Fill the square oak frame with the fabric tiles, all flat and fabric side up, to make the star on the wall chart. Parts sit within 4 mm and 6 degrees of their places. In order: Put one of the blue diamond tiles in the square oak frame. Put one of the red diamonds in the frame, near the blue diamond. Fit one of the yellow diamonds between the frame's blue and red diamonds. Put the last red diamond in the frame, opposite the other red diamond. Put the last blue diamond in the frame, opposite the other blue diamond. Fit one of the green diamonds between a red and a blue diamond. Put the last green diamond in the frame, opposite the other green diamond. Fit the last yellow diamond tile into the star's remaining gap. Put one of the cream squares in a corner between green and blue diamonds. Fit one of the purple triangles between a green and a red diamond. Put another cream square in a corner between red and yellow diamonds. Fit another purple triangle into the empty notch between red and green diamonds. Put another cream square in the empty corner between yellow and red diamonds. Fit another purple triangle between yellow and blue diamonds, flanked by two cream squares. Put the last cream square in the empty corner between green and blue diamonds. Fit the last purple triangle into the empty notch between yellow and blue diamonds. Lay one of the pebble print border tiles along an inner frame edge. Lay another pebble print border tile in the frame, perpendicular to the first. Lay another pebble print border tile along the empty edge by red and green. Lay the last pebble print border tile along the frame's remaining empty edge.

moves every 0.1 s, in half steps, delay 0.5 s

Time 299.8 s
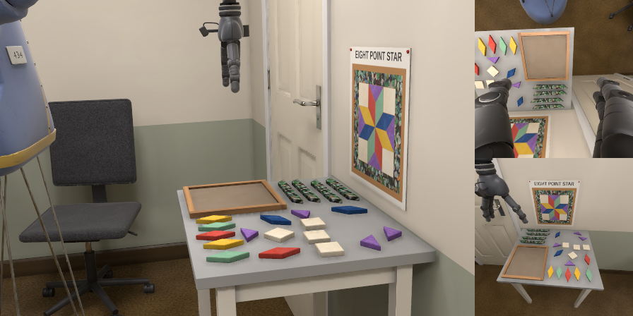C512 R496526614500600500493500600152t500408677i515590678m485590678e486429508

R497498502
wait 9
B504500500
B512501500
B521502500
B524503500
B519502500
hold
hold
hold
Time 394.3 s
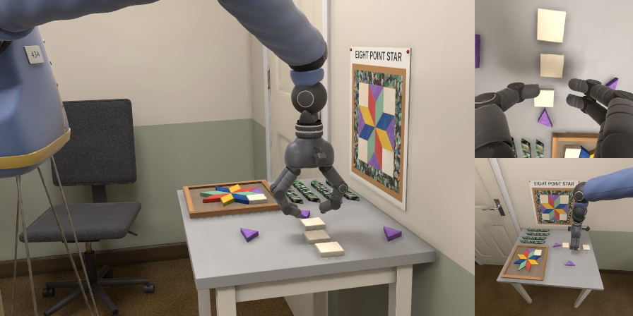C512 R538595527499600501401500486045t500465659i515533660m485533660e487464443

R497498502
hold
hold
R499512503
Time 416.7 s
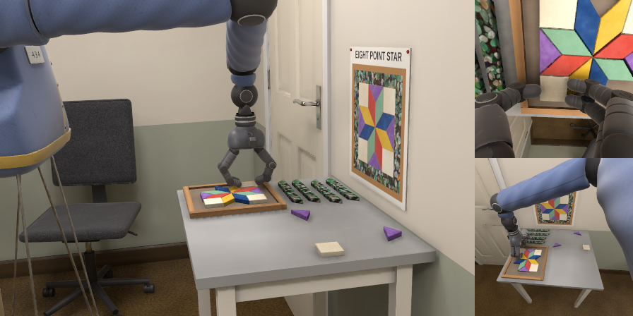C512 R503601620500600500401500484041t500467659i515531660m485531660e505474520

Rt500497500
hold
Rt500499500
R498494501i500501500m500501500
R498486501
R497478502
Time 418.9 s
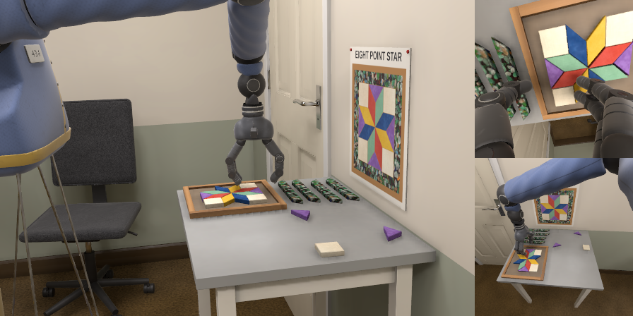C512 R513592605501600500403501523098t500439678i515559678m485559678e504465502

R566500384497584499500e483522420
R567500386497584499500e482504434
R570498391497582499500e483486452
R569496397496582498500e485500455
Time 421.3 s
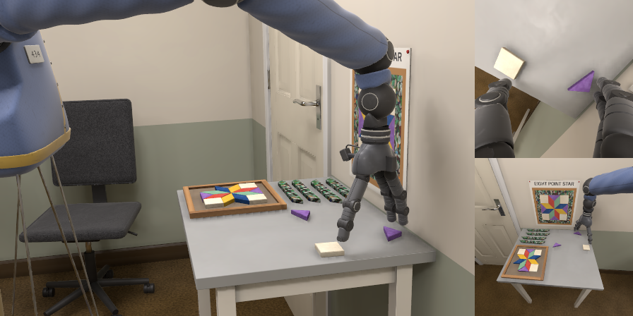C512 R568597515496600496579505561152t500408677i515591678m485591678e493469454

R469496479
R467496475
R468494477e485496471
R474496483e490494483
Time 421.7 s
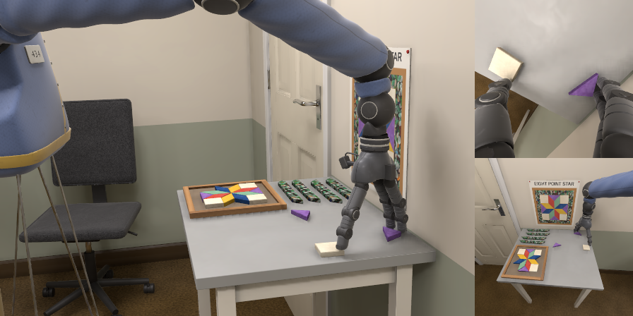C512 R566600514496600496579505561152t500408677i515591678m485591678e493470453

R481496491e495498491
R491490496e498500497
R499478498e500496500
R498470501
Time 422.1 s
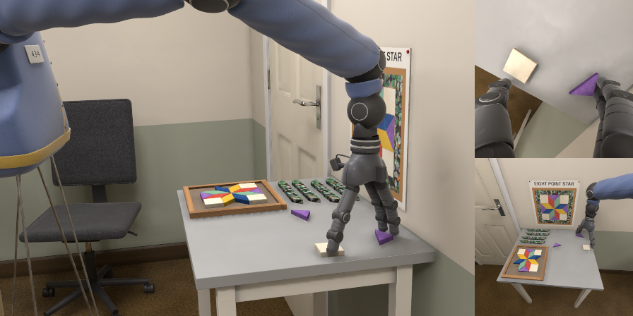C512 R560600509497600496579505561152t500408677i515591678m485591678e489469445

R497464502
R495476503
R498490504
hold
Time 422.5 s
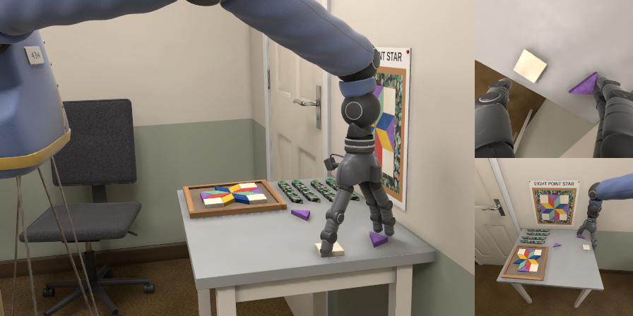C512 R558598507497600496579505561152t500408677i515591678m485591678e488467443

hold
R499494503500504500500t500504500i500495500m500495500
R500490504500508500500t500512500i500487500m500487500
R505486509500514500500i500488500m500488500
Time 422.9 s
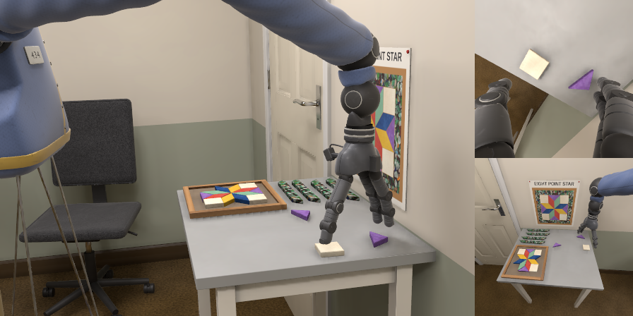C512 R558593507497600496579505561152t500408677i515591678m485591678e487465442

R512484512501520497500t500510500i500489500m500489500
R514484512501524497500t500507500i500489500m500489500
R516488511502528499500t500506500i500488500m500489500
R517492513502528499500t500506499i500489500m500489500
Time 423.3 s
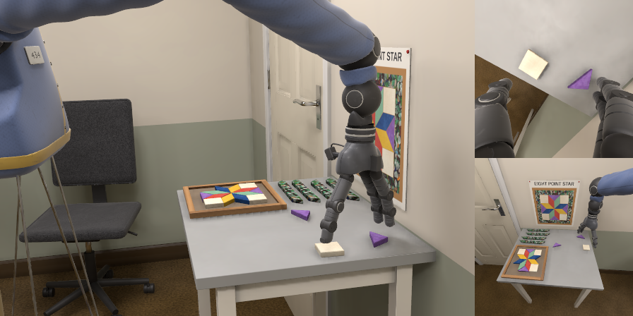C512 R558593508496600497581505558149t500413677i515585678m485585678e487465442

R514496512501528497500t500506499i500488500m500489500
R514496512501528497500t500507500i500488500m500488500e509508516
R514496512499526498500t500508500i500488500m500488500e510506517
R515496514499526498500t500509500i500488500m500488500e511498523
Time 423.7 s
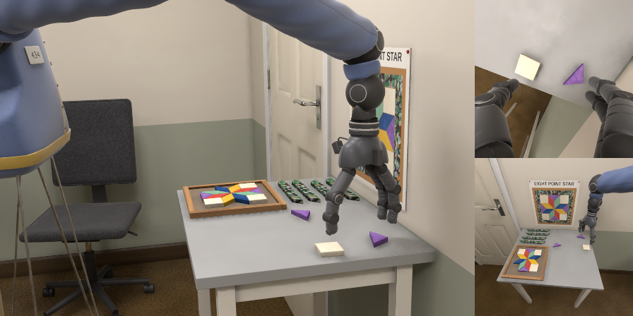C512 R562590510497600498590504543122t500425677i515570678m485570678e488466444

R515498514501528497500t500509500i500488496m500488497e511488526
R515498514500528496500t500509500i500488491m500488492e509500520
R515498514500528496500t500510500i500487485m500488486e509514516
R515508514501526497500t500510500i500488486m500488485e511520519
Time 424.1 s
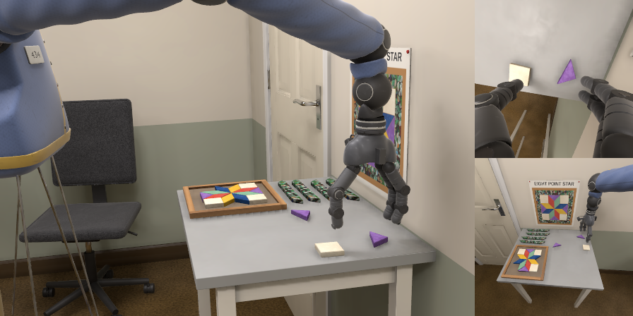C512 R565590512498600499597502523101t500433677i515556678m485556678e490467446

R514514512499524498500t500510497i500490491m500489490
R508514509499516498500t500512490i500490496m500490495
R503516505501510497500t500512485i500491498m500491498
R499510503t500512485i500494499m500494499
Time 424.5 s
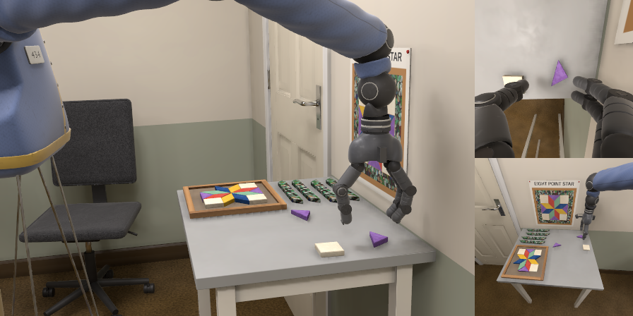C512 R569590515499600499600501502073t500444677i515539670m485540671e491466450

R497506502500500500500t500510491i500496500m500495500
Rt500508496i500498500
Rt500506499
Rt500505500
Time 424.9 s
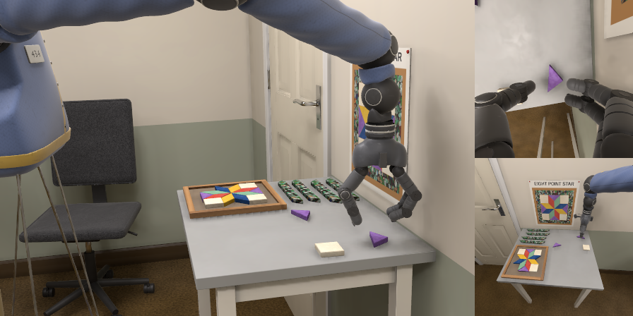C512 R572594517500600499599500488046t500459668i515527660m485528660e493470453

Rt500506500
R498500501t500504499i500498499m500498499
R498514501t500501500i500499500m500499500
R497530502t500502499i500497499m500497499
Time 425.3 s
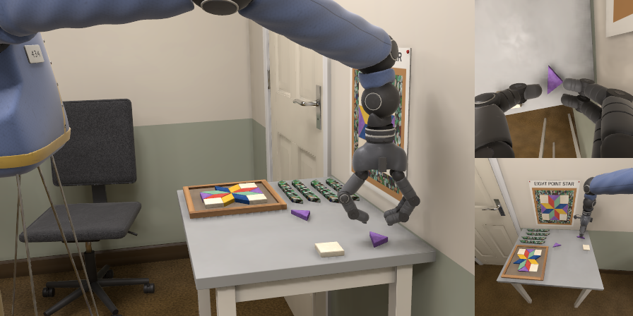C512 R572595517500600499599500488030t500470659i515523660m485523660e493471453

R497536502t500501500i500501500m500501500
R498530504t500501500
R498522504e505514509
R497514502
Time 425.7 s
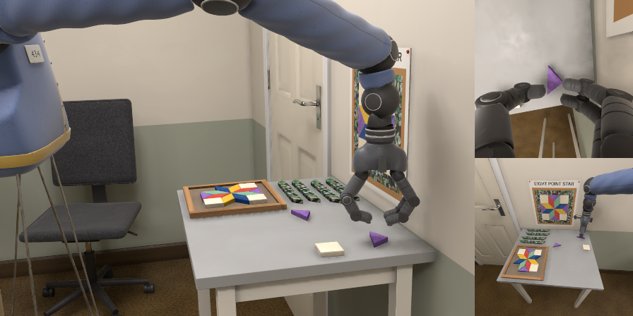C512 R572597517500600499599500488024t500475658i515522660m485522660e493472453

hold
hold
hold
R498498501t500505500i500496500m500495500
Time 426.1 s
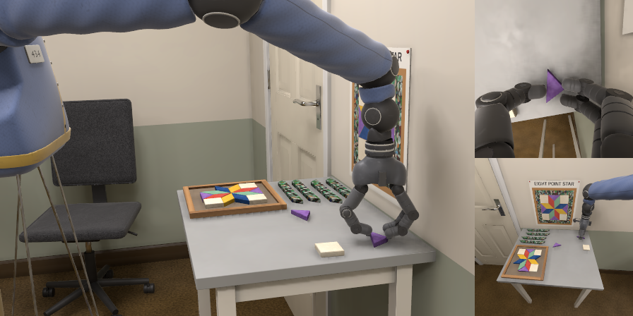C512 R572604517500600499599500488024t500476658i515523660m485522660e494476454

hold
Ri500496500m500495500
Rt500499500i500500501m500499500
Rt500500499i500499499m500498499
Rt500502498i500497498m500497498
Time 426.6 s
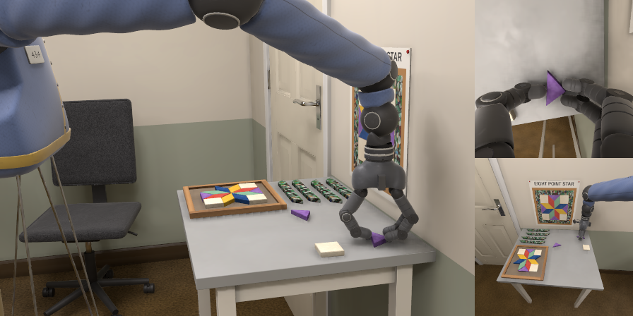C512 R572605517500600499599500488023t500477658i515523660m485522660e494476454

Rt500503498
Rt500502499i500498499m500498499
R498494501t500503499m500497499
R498488501
R498476501
R499462498i500497499
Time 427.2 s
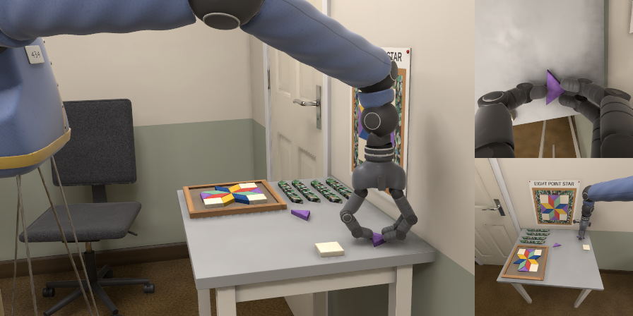C512 R572605517500600499599500488018t500479658i515520660m485519660e494476454

R493452504500496500500
R481448516500488500500m500497498
R458456534500472500500e497468499
R430472558500454500500t500504498
